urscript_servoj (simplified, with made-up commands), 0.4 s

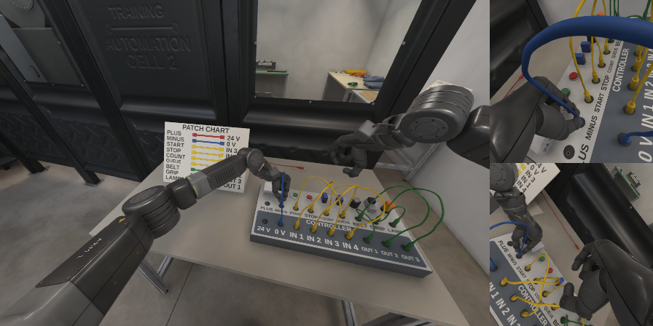R joints 112 68 -88 116 83 -75 38, 460 -273 1093, 0 0 -100, 98 22 0, 12, tips 17 28 107, 18 66 107, 6 44 74, -10 40 66, -22 39 60. L joints 75 2 -74 57 89 -58 -6, 525 -147 897, -27 -16 -95, -51 86 0, 0, tips 15 -36 124, 20 -52 126, 6 -45 63, -10 -43 56, -22 -42 51. Torso joints 283. Base. Head 0 34. Camera 105 -3 1387, 80 0 -61, 0 -100 0
right: servoj([1.9478, 1.1820, -1.5314, 2.0176, 1.4501, -1.3062, 0.6579])
right: rq_move(223)
right: set_thumb([0.017, 0.028, 0.107])
right: set_index([0.018, 0.066, 0.107])
right: set_middle([0.006, 0.044, 0.074])
right: set_ring([-0.010, 0.040, 0.066])
right: set_little([-0.022, 0.039, 0.060])
left: servoj([1.3121, 0.0262, -1.2833, 1.0016, 1.5533, -1.0184, -0.1131])
left: rq_move(255)
left: set_thumb([0.015, -0.036, 0.124])
left: set_index([0.020, -0.052, 0.126])
left: set_middle([0.006, -0.045, 0.063])
left: set_ring([-0.010, -0.043, 0.056])
left: set_little([-0.022, -0.042, 0.051])
set_torso([0.283])
set_base([0.000, 0.000, 0.0000])
set_head([-0.0013, 0.6014])

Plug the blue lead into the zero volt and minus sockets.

right: servoj([1.9467, 1.1822, -1.5316, 2.0137, 1.4511, -1.3046, 0.6541])
right: rq_move(222)
right: set_index([0.017, 0.066, 0.107])
left: servoj([1.2983, 0.0242, -1.3124, 0.9810, 1.5690, -0.9912, -0.1377])
left: set_thumb([0.017, -0.051, 0.119])
left: set_index([0.019, -0.038, 0.120])
left: set_little([-0.021, -0.041, 0.052])
set_base([0.000, 0.000, 0.0001])
set_head([-0.0028, 0.6013])
